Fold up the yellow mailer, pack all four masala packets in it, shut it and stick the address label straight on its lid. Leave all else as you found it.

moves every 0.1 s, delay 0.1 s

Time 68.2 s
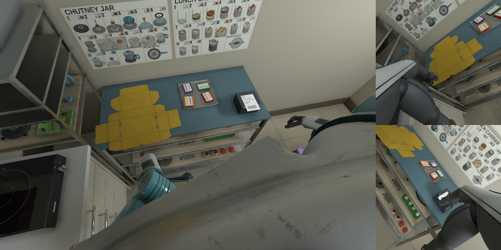C558 R610655333500600500449500586096t515488623i521606624m504606625e602591249 L473652296500600500551500414097t515512623i521394624m504394625e443611215 E470558

hold
R487495501500498501500t500504501i500495501m500495500 L494496500501502500500t500496501i500505501m500505500
R467488502501496501500 L484490500502504500500
R452483502502494501500i500495501m500495500 L477485500502506501500i500505501m500505500
R448482502502494502500t500506501i500497501m500499500 L474484499502506501500t500494501i500503501m500501500
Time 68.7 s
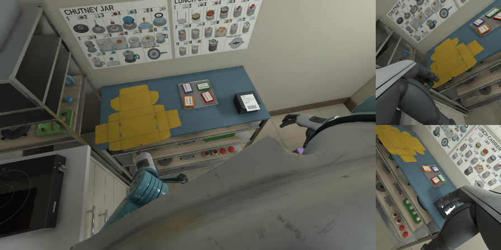C558 R601652334499600501446499584095t515492624i521601625m504602625e600591248 L469649296500600502547502412095t515508624i521399625m504398625e439611214 E470558

R448482502502494503500t500514502i500492501m500497500 L475484500502506501500t500486502i500508501m500503500
R449483503502494503500t500504501i500498500m500498500 L476484500502507501500t500496501i500502500m500502500
R449483503502493502500t500509501i500494500m500495500 L476484501503507500500t500491501i500506500m500505500
R449482503502493502500t500493499i500505499m500499500 L476484501503506500500t500507499i500495499m500501500
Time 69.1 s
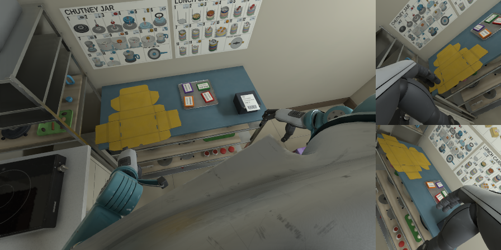C558 R579644335496600504439495579082t515500626i521595626m504599625e597593245 L458642296498600505538505408083t515500626i521405626m504401625e429609212 E470558

R448482503502494502500m500501500e489511507 L475484500502506501500m500499500e472490496
R449483502502494503500e487512509 L475484500502506501500
R449483502502493503500t500497499e488512512 L475484501503506501500t500503499
R449482503502493502500e488512516 L476484501503507500500
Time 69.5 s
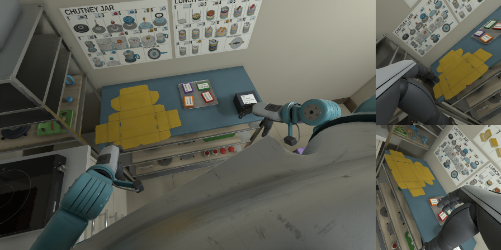C558 R557637336493600506432491572090t515495625i521599625m504599625e593597247 L448635297498600509529509405090t515505625i521401625m504401625e418605209 E470558

R449482503501494502500e486513519 L476484501502507500500
R449481503501494502500e484513521 L475484500502506501500
R449481503502493502500e482513523 L475484500502506501500
R448482503502493503500e479513525 L475484500503506500500
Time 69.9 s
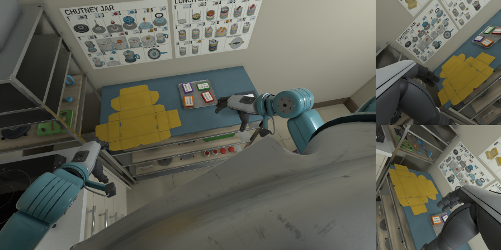C558 R535629337490599508425488566090t515494624i521599625m504599625e587602255 L437628297498599513520513403091t515506624i521401625m504401625e407599206 E470558

R448483503502494503500e476513527 L475484500503506500500
R448483503502494502500e473512528 L476484499502506501500
R448482503502493502500e470510529 L476484500502507501500
R449482504502493502500 L475483501503507501500
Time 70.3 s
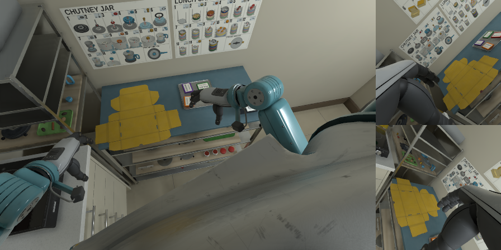C558 R512622338486599510420483558090t515494624i521599625m504599625e577608267 L427621297499599517511517402091t515506624i521401625m504401625e396591202 E470558

R449482504502494502500 L474484500503506500500
R449481503502494503500e472501533 L474484499502506500500
R462486502501495502500e485498528 L481488499502505500500
R483494501e496498515 L491494500501502500500
